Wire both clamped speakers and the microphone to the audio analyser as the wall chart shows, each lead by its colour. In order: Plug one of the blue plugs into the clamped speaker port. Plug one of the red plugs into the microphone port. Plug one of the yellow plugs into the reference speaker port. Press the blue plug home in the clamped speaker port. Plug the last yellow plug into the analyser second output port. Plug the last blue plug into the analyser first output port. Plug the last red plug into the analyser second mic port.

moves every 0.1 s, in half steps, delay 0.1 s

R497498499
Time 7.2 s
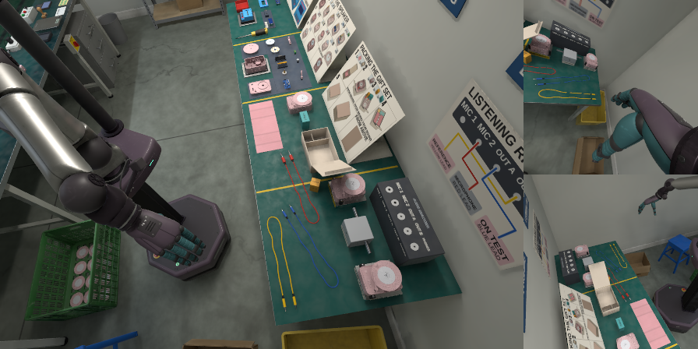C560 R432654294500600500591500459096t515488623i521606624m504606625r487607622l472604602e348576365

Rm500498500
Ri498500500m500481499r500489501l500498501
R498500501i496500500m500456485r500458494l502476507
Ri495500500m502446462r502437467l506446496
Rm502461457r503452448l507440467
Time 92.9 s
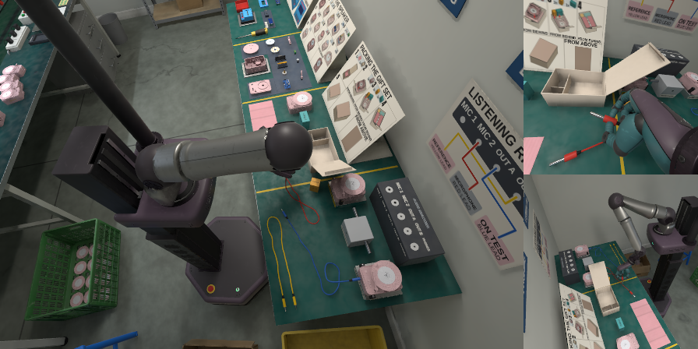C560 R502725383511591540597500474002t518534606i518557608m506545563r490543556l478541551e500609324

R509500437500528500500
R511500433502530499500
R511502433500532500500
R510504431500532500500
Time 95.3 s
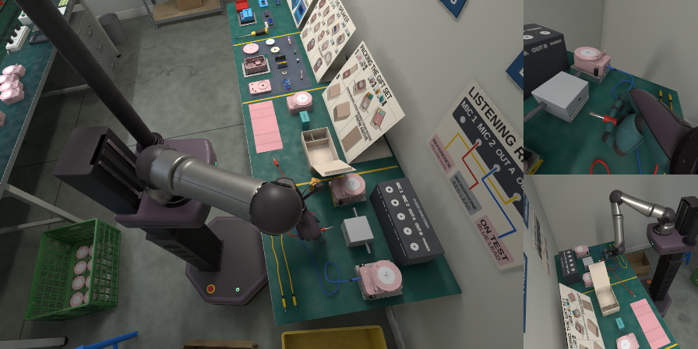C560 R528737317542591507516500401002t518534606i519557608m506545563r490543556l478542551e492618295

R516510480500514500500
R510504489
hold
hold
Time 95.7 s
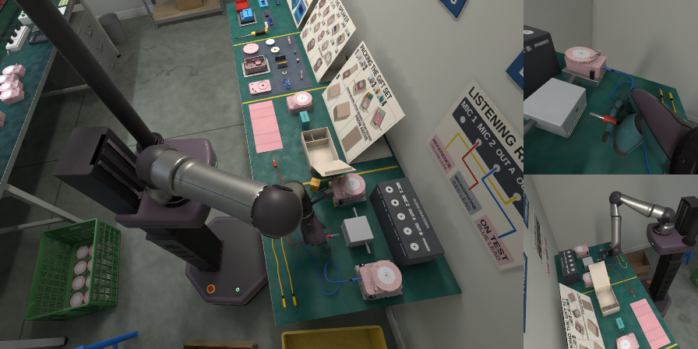C560 R531739314542591504509500400002t518534606i519557608m506545563r490543556l478542551e492619295

hold
hold
hold
hold
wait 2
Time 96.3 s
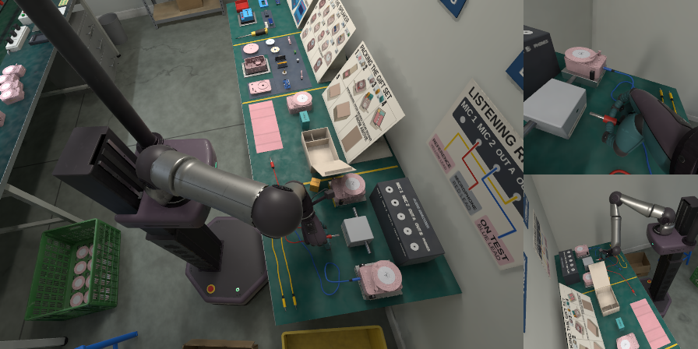C560 R531739314542591504509500400002t518534606i519557608m506545563r490543556l478542551e492619295

R499498503
R503498505501500502500
R509498506499500503500
R513498506501500504500e501502502
R516498506499500506500
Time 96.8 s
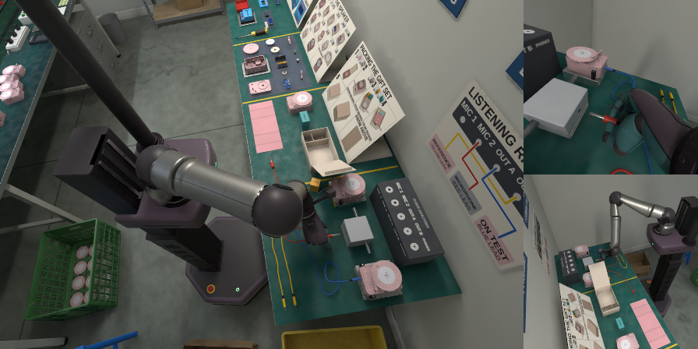C560 R532739315541591504509500400002t518534606i519557608m506545563r490543556l478542551e493619295

R516498506499500506500
R513498506
R509498503499500503500
hold
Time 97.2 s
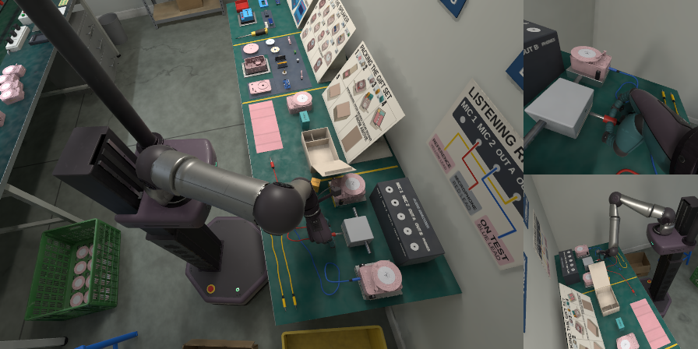C560 R535739316538592503509500400002t518534606i519557608m506545563r490543556l478542551e493619296

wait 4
R499498498
R499496498
R501496497
R501496497
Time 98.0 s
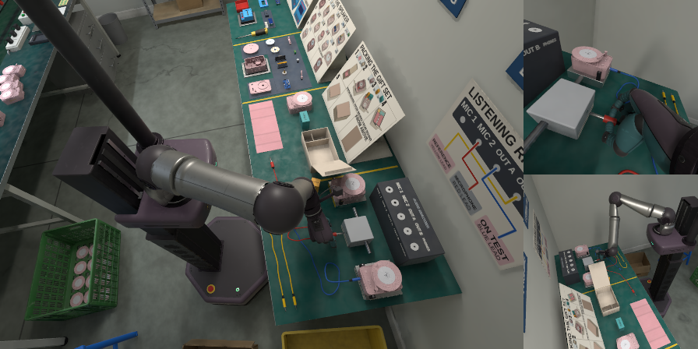C560 R536739315538593503509500400002t518534606i519557608m506545563r490543556l478542551e493619297

hold
hold
R498498501
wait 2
R500498500
R502498499
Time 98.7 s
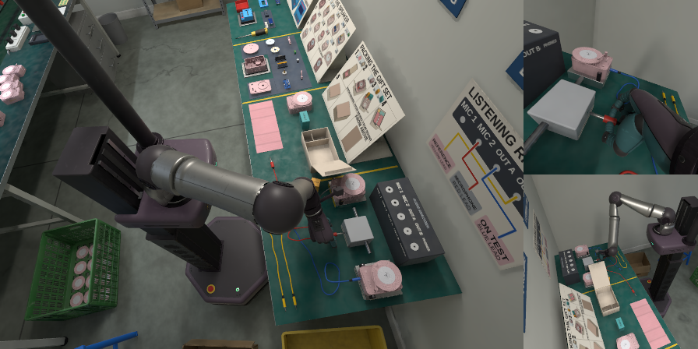C560 R536739315538593503509500400002t518534606i519557608m506545563r490543556l478542551e493619297

R504496499
R504498499
R504498499
R504498499
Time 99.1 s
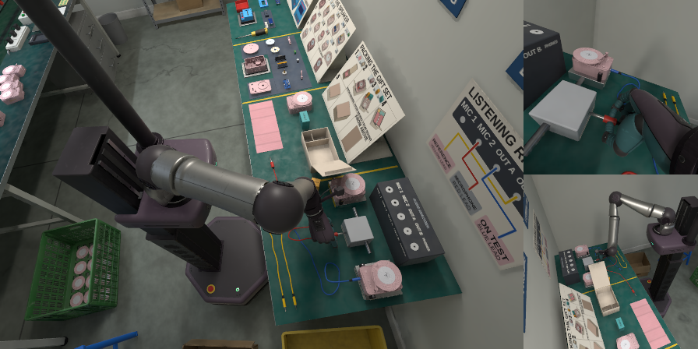C560 R537738315538593503509500400002t518534606i519557608m506545563r490543556l478542551e493619297

R504498499
R507498500
R508498502
R510498501
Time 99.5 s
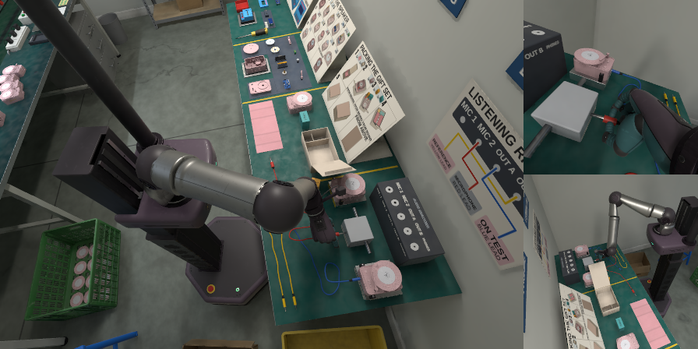C560 R538738315538593503509500400002t518534606i519557608m506545563r490543556l478542551e493619297

R510498501
R510498501
hold
hold
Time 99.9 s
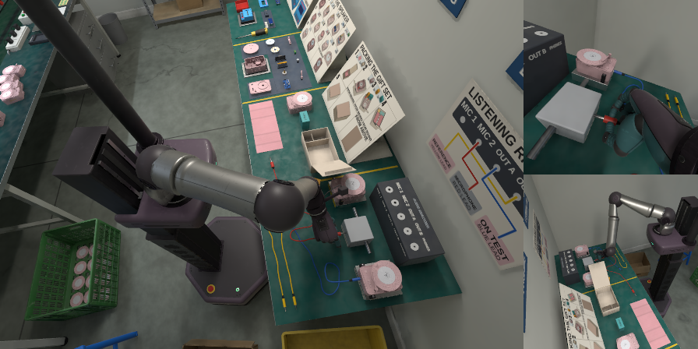C560 R540738316537593503509500400002t517534606i519557608m506545563r490543556l478542551e494619298

Rt502505498
hold
hold
R503500501t502509496i501490494
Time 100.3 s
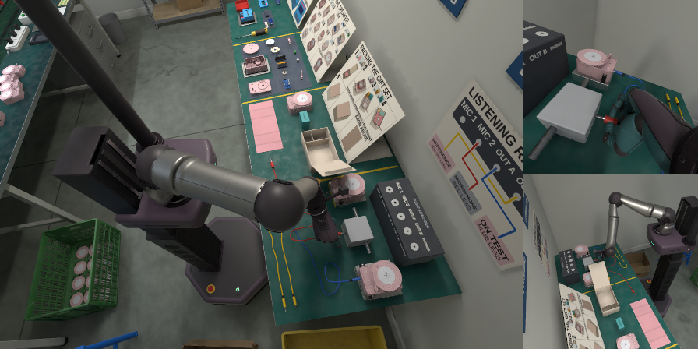C560 R540738316537593503509500400002t517534606i519557608m506545563r490543556l478542551e494619298

Ri501489493
R506502501t503510495
R506502501
R508502502
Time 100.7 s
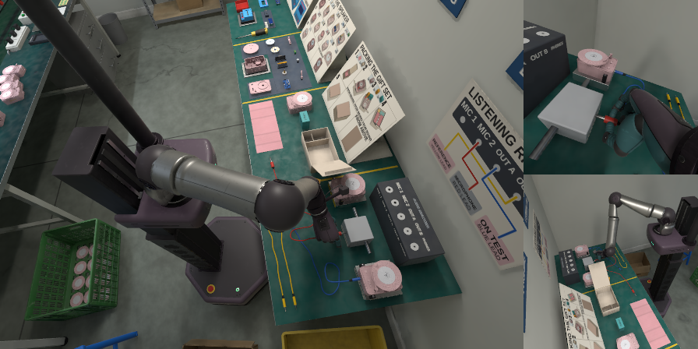C560 R541739316538593503509500400002t518534606i518557608m506545563r490543556l478542551e494620298

R510500501
R511498502
R511498502
R513498501
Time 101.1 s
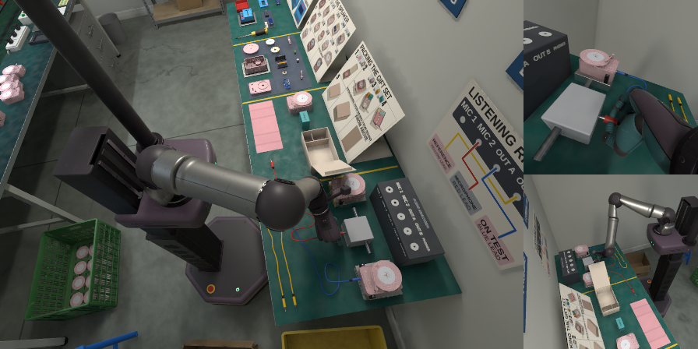C560 R542739316537593503509500400002t518534606i519557608m506545563r490543556l478542551e494620298

R516498502
R516498502
R516498502
hold
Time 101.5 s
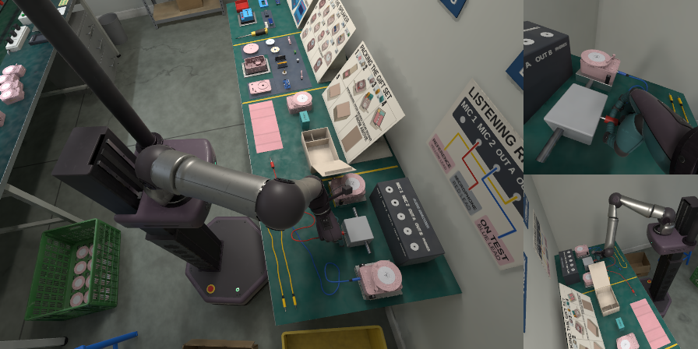C560 R543739316537593503509500400002t517534606i519557608m506545563r490543556l478542551e494620299

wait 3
R506498501
hold
hold
R507500500t504513494i503486491
R510500501t504514494
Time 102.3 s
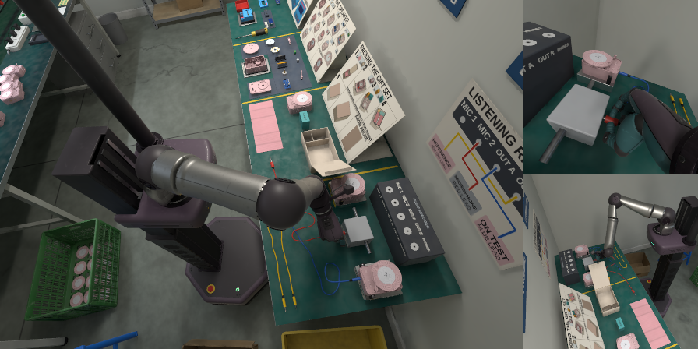C560 R544739316537593503509500400002t517534606i519557608m506545563r490543556l478542551e495620299

Ri503485491
R511498502t504514493
R511500502
R513500501
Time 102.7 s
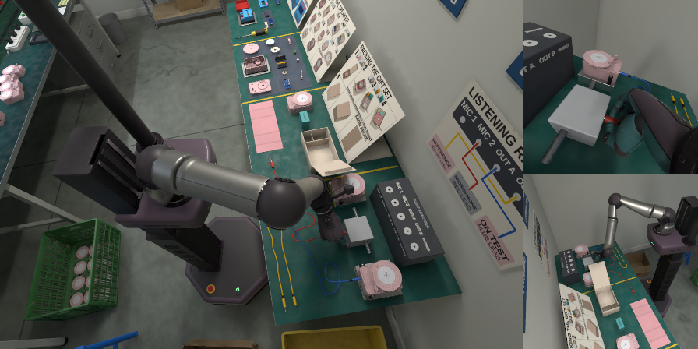C560 R545739316538593503509500400002t517534606i519556608m506545563r490543556l478542551e495620299

hold
hold
hold
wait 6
R507500500t504512495i502488492
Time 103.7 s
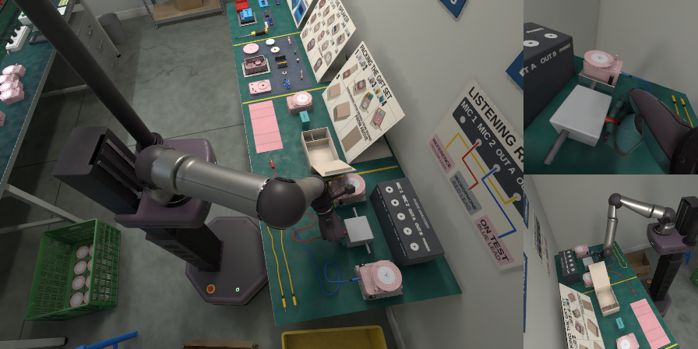C560 R545739317538593503509500400002t517534606i519556608m506545563r490543556l478542551e495621300

R503500501t504510496i502489493
R502498499t504508497i501490494
R500498500t504507497
R497498499i500491494
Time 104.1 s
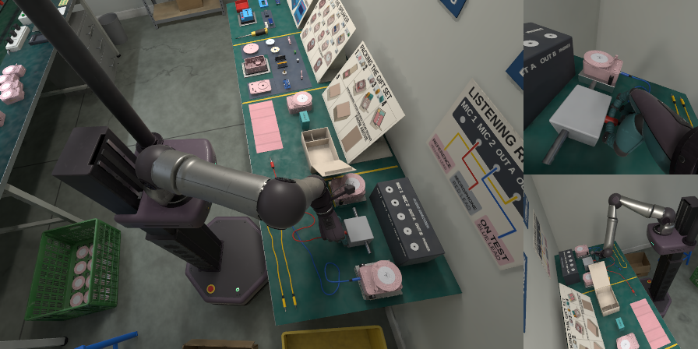C560 R545739317538593503509500400002t517534606i520556608m506545563r490543556l478542551e495621300

R496500498t504506497i501492495
R496500498t503506498
Ri500493496
hold
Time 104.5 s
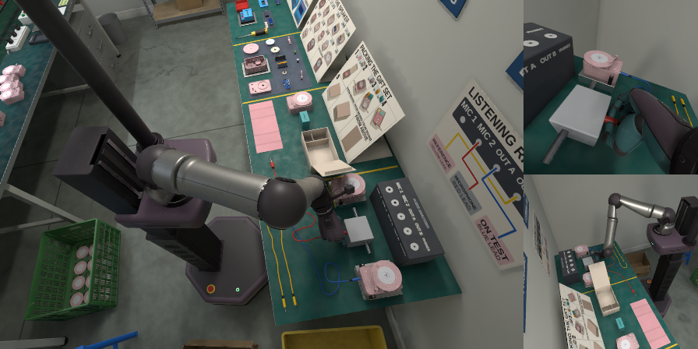C560 R545739317538593503509500400002t518534606i520556608m506545563r490543556l478542551e495620299

R497500499t502506498
hold
Ri501494496
hold
Rt502504498i501495497
Rt500501499i500498499
R500500500t500499500i500501500
Rt500496500i500503500
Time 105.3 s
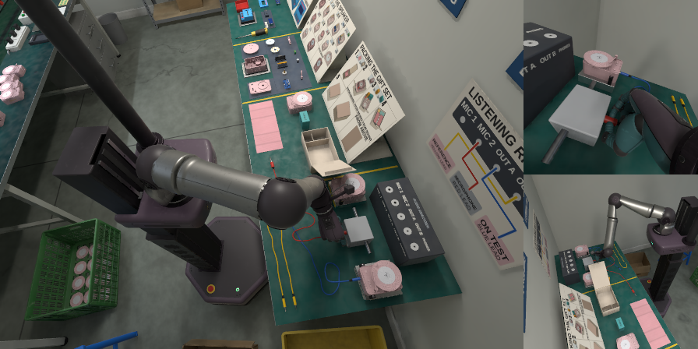C560 R545739317538593503509500400003t518533606i518557608m506545563r490543556l478542551e495620299

Rt500494500i499505500
Rt499490501i498512500m500499505r500498503l501498502
R497498499t499495500i499509500m500499506r500498506l500499503
R497498499t499499500m500500506r500500505l501498505
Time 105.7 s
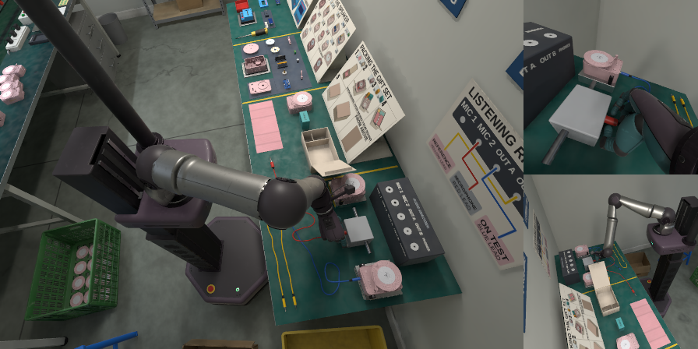C560 R545739317538593503509500400016t518525607i517566608m506544566r490542558l478541552e495620299

Rm500500506r500500503l500499503
Rm500499505r500500502
Rr500500502l500500502
Rm500500502r500500502
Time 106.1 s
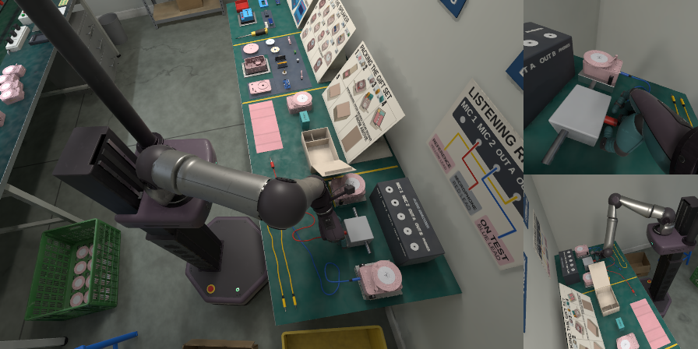C560 R545739316538593503509500400016t517525607i517569608m506543573r490541563l478540556e495620299

Rr500500502
Rl500500502
Rr500499501
Rr500499501
R497498499
R492490498
R486480497
R478464495e485472484
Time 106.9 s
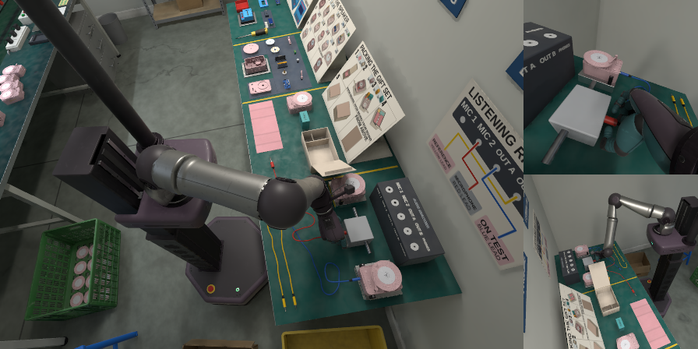C560 R545739316538593503509500400016t517525607i517569608m506544574r490540566l478540559e495620299

R468454492500502500500
R452452481500506500500
R439456468501512497500
R434466455501516497500
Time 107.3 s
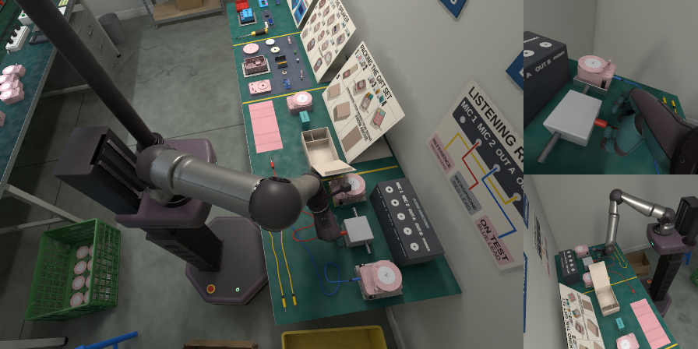C560 R540732315538593503508500400016t517525607i517569608m506544574r490540566l478540559e491614296

R437476443499520496500
R439482432499520496500
R438484428499520496500
R438486424501520497500e459480455
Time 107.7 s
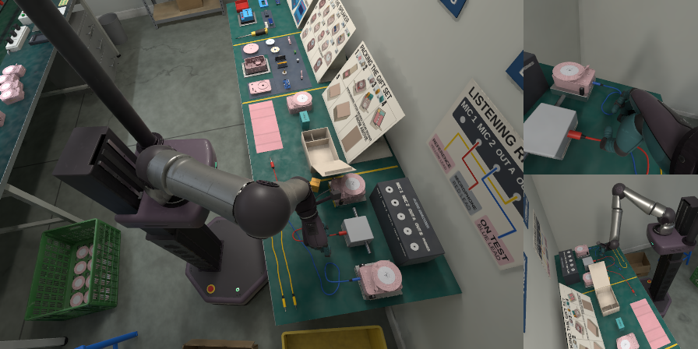C560 R529727306540592499497500400016t517525607i517569608m506544574r490540566l478540559e486608291

R440488427501522497500
R449492433499526498500
R457496445499532498500
R463498455499536498500
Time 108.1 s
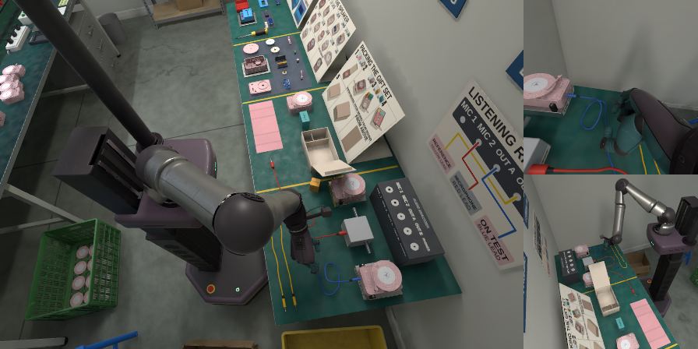C560 R519725293541591494484500401016t517525607i517569608m506544574r490540566l478540559e479604284

R466500463499538498500t500504500i500496500
R469502463500540500500t500502499i500497499m500500499
R469504463500540500500t500503500i500497500m499500500e491514482
R471504464500540500500t500501499i500498499m500500499
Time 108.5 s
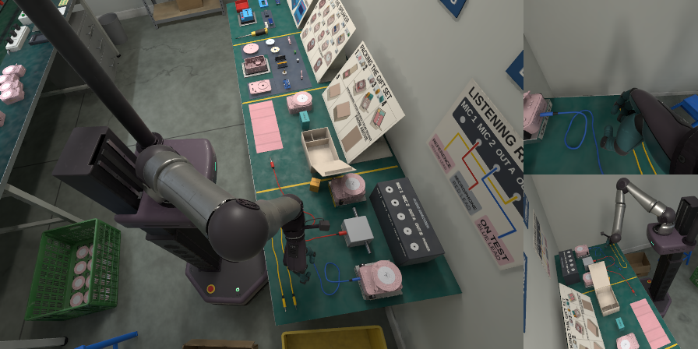C560 R513725285539590484462500407012t517528606i517566608m506544574r490540566l478540559e477605282

R473504465498538501500t500501500i500499500m500500501
R474506467498538501500i500498499m501500500
R473508470500538500500t500499500i500500501m500500501
R473508470499540498500t501500500
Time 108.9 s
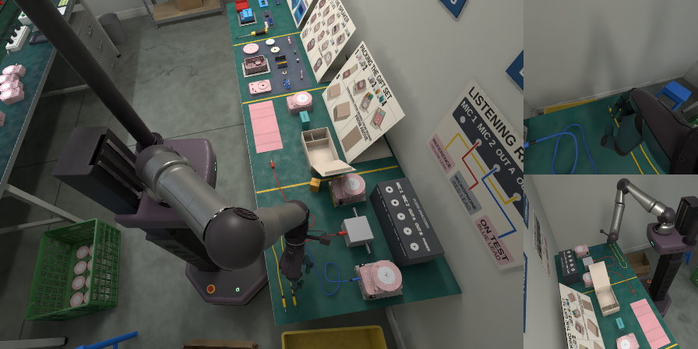C560 R508726279534591475442500419010t517529606i518565607m506543574r490540566l478540559e475607279

R476508470499540498500
R477510472500540500500
R480514473500538500500i500500499e492526481
R482516476500538500500t499500500
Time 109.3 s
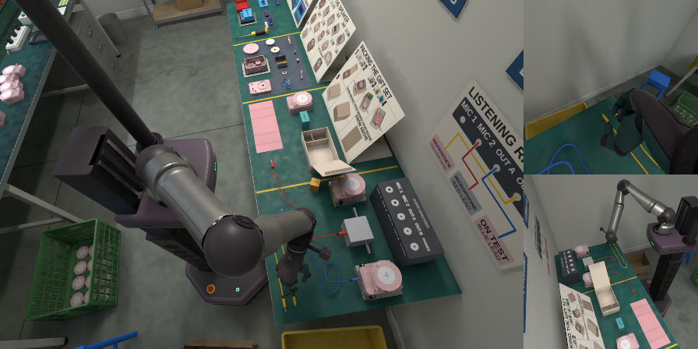C560 R503728273528590467424500435010t518529606i518565608m506543574r490540566l478540559e474610276

R483520478500538500500
R484520479500540500500
R485524481500540500500
R486524483500538500500
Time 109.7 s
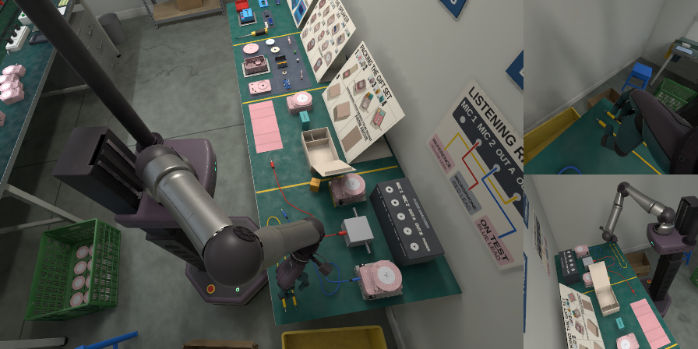C560 R500731269519590462411500455010t517529606i518565607m506543574r490540566l478540559e473615273

R490526485497538499500
R492530488499538498500
R495532492500538500500
R494530494500536500500
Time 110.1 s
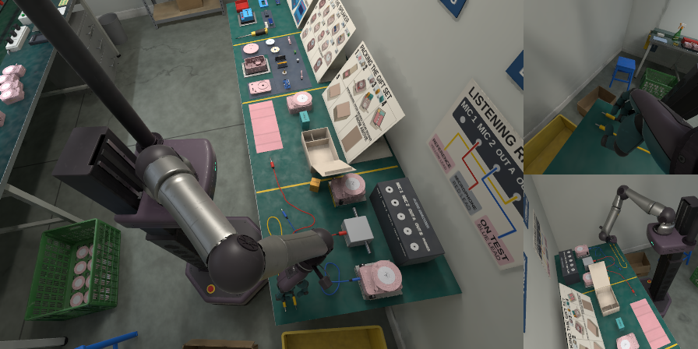C560 R498736265510590457403500477010t517529606i518565607m506543574r490540566l478540559e474621272

R497526495500530500500
R499522498499522498500
R498518501500516500500
R498510501
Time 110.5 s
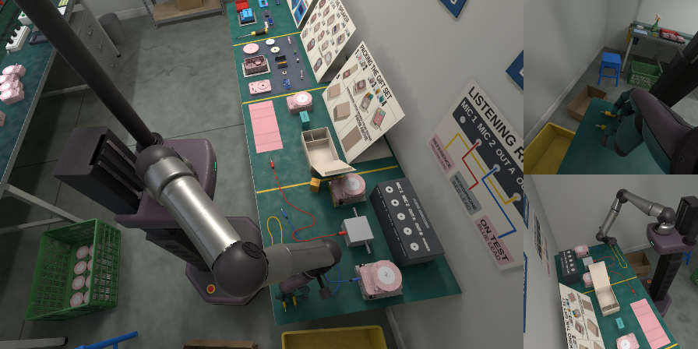C560 R497741264501590456400500497010t517529606i518565607m506543574r490540566l478540559e474628271

R498504501500504500500
hold
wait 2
R500504500
R503510501
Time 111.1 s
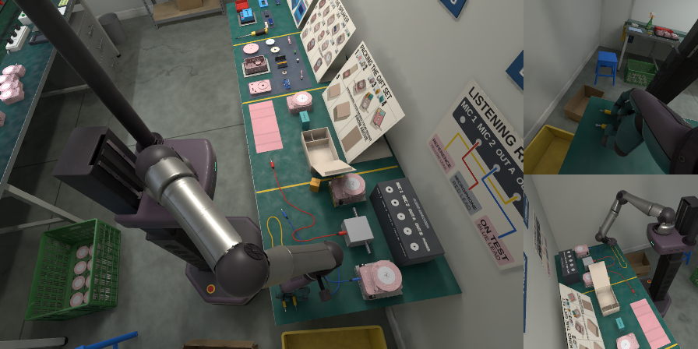C560 R497742264500590456400500500010t517529606i518565607m506543574r490540566l478540559e474629271

R503520501
R506526501
R501530502
R501530502
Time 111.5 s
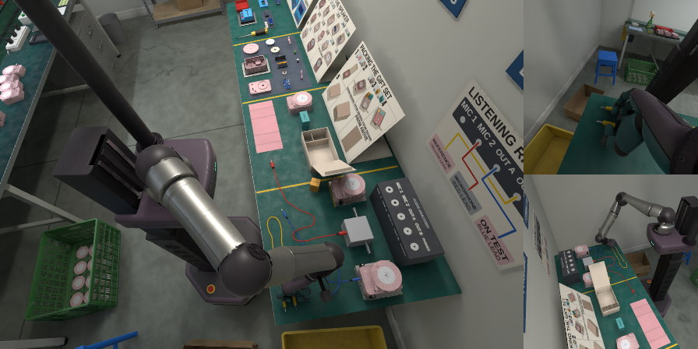C560 R498746264500590456400500500010t517529606i518565607m506543574r490540566l478540559e475632271

R498524501499500498500
R498520501e499520498
R497514499
hold
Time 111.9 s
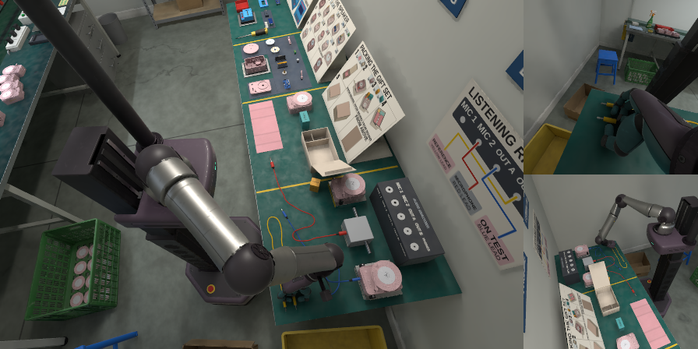C560 R499749265500590456400500500010t517529606i518564606m506543574r490540566l478540559e477635272

Ri499501502
hold
Ri499501503
hold
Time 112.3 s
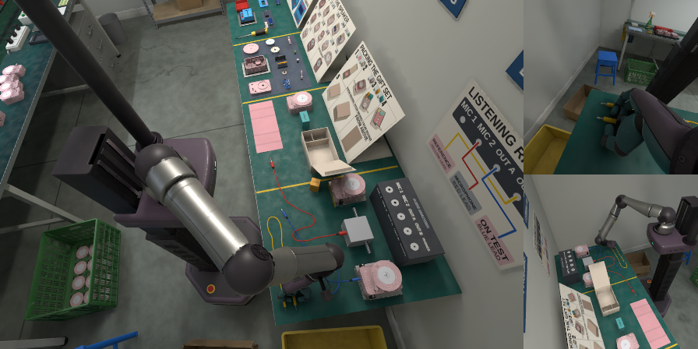C560 R499749264499590456400499500010t517529606i518564607m506543574r490540566l478540559e476636272

hold
Ri498501502
hold
R499512498i498502502
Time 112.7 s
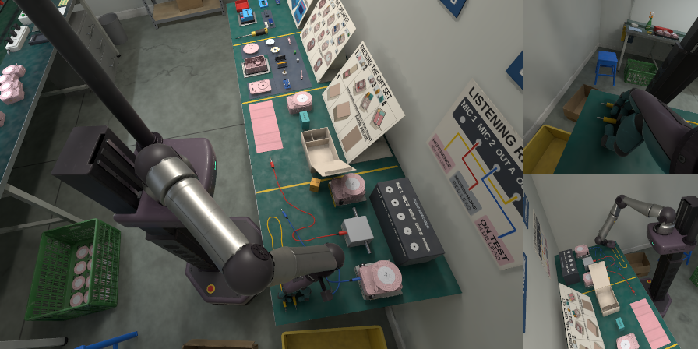C560 R499749264498590456400498500009t517529606i518564607m506543574r490540566l478540559e476636272

R497506499
R499500498
R502498499
R506498501
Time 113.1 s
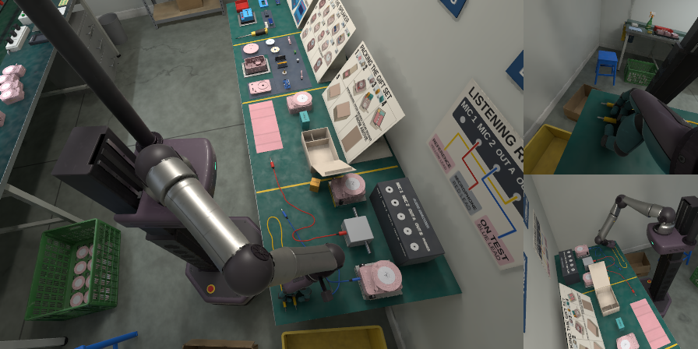C560 R499749264499590456400499500010t517529606i517565609m506543574r490540566l478540559e476636272

R507504503i499501501
R504510502501500497500
R499512503i499500500
R498514501
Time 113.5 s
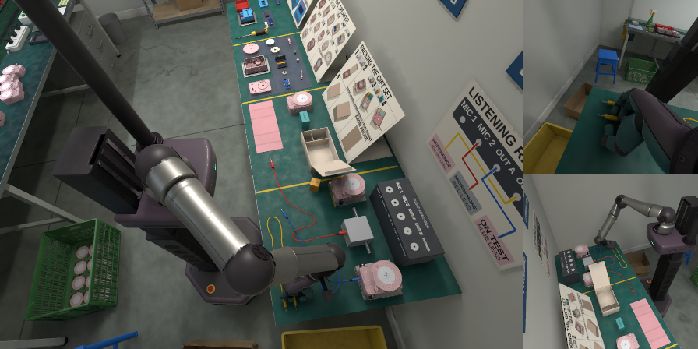C560 R500750265500590456400500500010t517529606i517565609m506543574r490540566l478540559e477636272

Ri499501500
hold
Rt500500501i499502501
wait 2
Rt500504501i500496501
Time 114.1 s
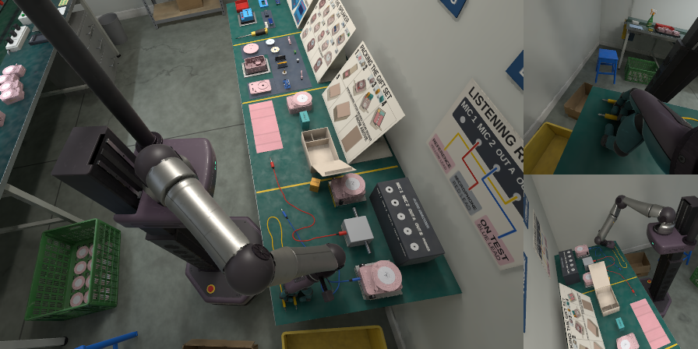C560 R500750264500590456400500500009t517530606i518565607m506543574r490540566l478540559e477637272

hold
Ri500495500
Rt500503500i501495500
Ri500495500
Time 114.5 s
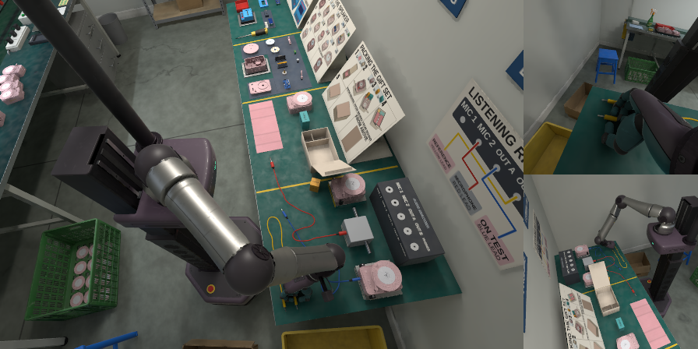C560 R500750265500590456400500500004t518533606i518561607m506543574r490540566l478540559e477637272

Rt499498501i500496501
Rt499496501i500496501
Ri500496501
Ri500496501
